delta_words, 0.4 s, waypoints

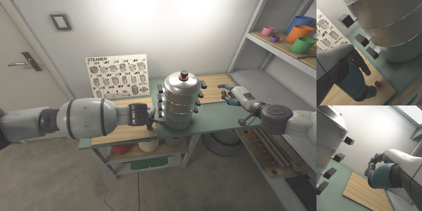R 363 482 489, -9 82 57, -11 -57 81, 0, tips 44 96 117, 40 136 149, 7 50 81. L -44 613 426, 0 100 -1, -13 0 -99, 19, tips 21 -30 154, 23 -85 155, 9 -55 93. Base. Head -8 47. Camera 682, 0 73 68, 100 0 0

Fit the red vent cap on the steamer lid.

R down 1t500500500m500500500 L right 4 down 41 away 4 tipaway 0 open 1t500499500i500500500m500500500 B500500500
